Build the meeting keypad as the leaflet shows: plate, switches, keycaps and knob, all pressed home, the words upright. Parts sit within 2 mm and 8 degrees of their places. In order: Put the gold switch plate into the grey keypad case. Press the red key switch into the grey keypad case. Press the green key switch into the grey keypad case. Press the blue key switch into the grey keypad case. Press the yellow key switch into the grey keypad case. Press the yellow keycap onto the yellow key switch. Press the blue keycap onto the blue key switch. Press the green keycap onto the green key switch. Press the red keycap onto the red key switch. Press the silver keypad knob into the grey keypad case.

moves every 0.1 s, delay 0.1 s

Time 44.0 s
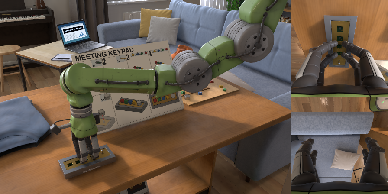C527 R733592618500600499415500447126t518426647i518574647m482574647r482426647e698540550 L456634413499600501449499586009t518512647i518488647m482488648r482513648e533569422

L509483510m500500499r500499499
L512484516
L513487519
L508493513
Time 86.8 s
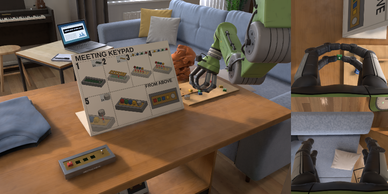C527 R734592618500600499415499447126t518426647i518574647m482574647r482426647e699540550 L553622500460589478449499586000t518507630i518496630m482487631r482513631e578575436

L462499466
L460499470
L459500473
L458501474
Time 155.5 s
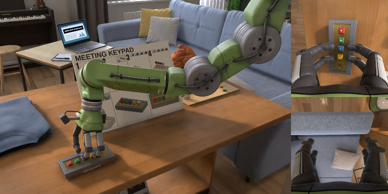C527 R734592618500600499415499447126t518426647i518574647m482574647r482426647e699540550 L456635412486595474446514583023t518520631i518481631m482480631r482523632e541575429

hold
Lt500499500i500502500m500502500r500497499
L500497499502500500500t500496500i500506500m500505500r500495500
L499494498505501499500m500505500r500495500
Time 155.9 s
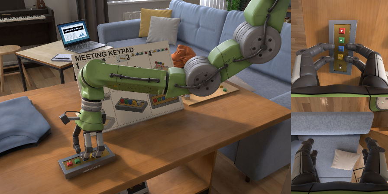C527 R734592618500600499415499447126t518426647i518574647m482574647r482426647e699540550 L456634412486596475446514583020t518519631i518482631m482482631r482518631e541575428

L499495498508501498500t500496500i500506500m500505500r500495500
L500498498510501498500t500497500i500506500m500505500r500495500
L502502498511502498500t500497500m500505500r500495500
L503503497511502498500t500496500m500504500r500496500
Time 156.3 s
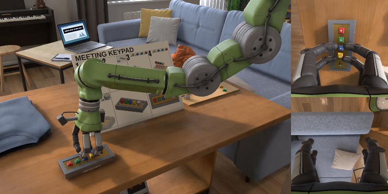C527 R734592618500600499415499447126t518426647i518574647m482574647r482426647e699540550 L456633412488598488448504585009t518514631i518489631m482488631r482512631e540573426

L502502497507501498500t500496500
Lt500500499i500502499m500502499r500498499
Lt500498498i500505497m500506497r500494497
Lt500499500i500500499m500501500r500499500
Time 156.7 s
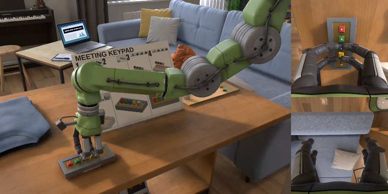C527 R734592617500600499415500447126t518426647i518574647m482574647r482426647e699540550 L457634412489599494449500586004t518512630i518492630m482491630r482509630e540573424

Lm500499501r500501501
Lt500499501i500497501
hold
hold
L500500500
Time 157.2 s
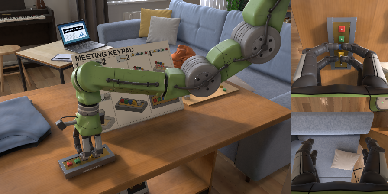C527 R734592617500600499415500447126t518426647i518574647m482574647r482426647e699540550 L457634412489599494449500586003t518510631i518491630m482491631r482509631e540573424

L499500501
L499501501
hold
L500501501
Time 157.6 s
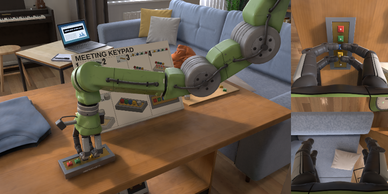C527 R734592618500600499415499447126t518426647i518574647m482574647r482426647e699540550 L456634413489599494449500586003t518510631i518491630m482491631r482509631e539573424

L500501501
L500501501
hold
hold
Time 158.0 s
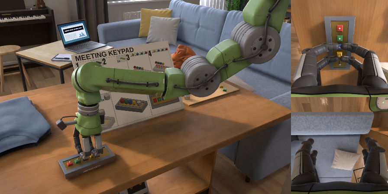C527 R734592618500600499415499447126t518426647i518574647m482574647r482426647e699540550 L456635413489599494449500586003t518510631i518491630m482491631r482509631e539573425

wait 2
L500502498
L500504498
L500506498
L499507498
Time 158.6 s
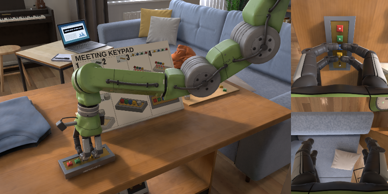C527 R734592618500600499415499447126t518426647i518574647m482574647r482426647e699540550 L456636413489599494449500586003t518510631i518491630m482491631r482509630e539573425

L499508498
L500509498
L500509498
Lr500501502
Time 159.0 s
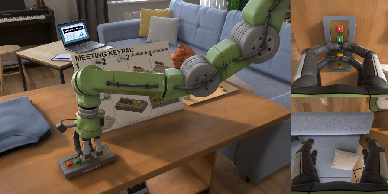C527 R734592618500600499415499447126t518426647i518574647m482574647r482426647e699540550 L456637413489599494449499586003t518510631i518491630m482491629r482509629e538573424

L500508498
L500509498m500498503r500501503
L500510498
Lr500502504
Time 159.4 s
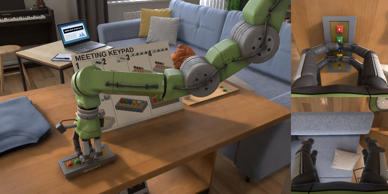C527 R734592618500600499415499447126t518426647i518574647m482574647r482426647e699540550 L456637413489599494449499586003t518510631i518491630m482491629r482509629e538573424

L500510498500500500500m500498504
Lr500502505
Lm500498505r500503505
Lm500497505
Lr500504505
L499502498500500500500m500497505r500504505
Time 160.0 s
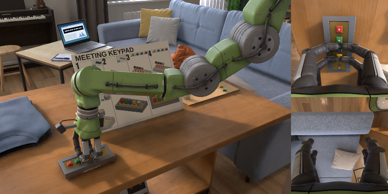C527 R734592618500600499415499447126t518426647i518574647m482574647r482426647e698540550 L456637413489599495449499586003t518510631i518491630m482491629r482508629e538573424

L501501498r500504506
L501500498
L503497499
L503493499r500504503
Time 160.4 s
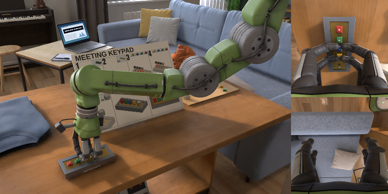C527 R733592618500600499415500447126t518426647i518574647m482574647r482426647e699540550 L456636413489599495449499586003t518510631i518491630m482489633r482510633e539573424

L502491499m500499500r500503501
L500492498m500501497r500499497
Lm500502497r500497496
L500499499
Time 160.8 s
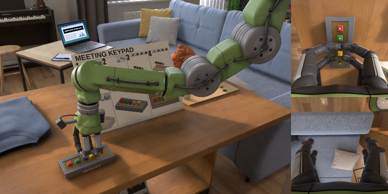C527 R734592618500600499415499447126t518426647i518574647m482574647r482426647e699540550 L456633413489599495449499586003t518510631i518491630m482490632r482511632e539573424

hold
hold
L505492505499498500500t500506500i500494501m500495500r500505500
L511484511499496500500t500511501i500489501m500490500r500510500
L517479519499494501500t500510500i500490500
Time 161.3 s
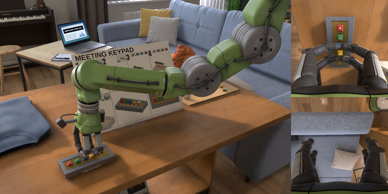C527 R734592617500600499415500447126t518426647i518574647m482574647r482426647e699540550 L458631415489599494447500585008t518512631i518488631m482488631r482512631e542573426

L521478525499493501500
L525482531498491500500
L528489534498489500500
L531496537498488500500
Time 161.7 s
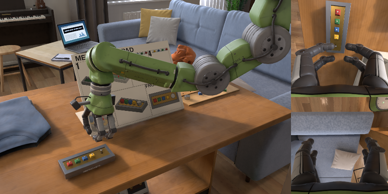C527 R734592618500600499415500447126t518426647i518574647m482574647r482426647e699540550 L467623426488599490438500578024t518520631i518480630m482480631r482520631e551574430

L533501538498488500500
L534501539498488501500
L534500538498487501500
L535499536498487500500
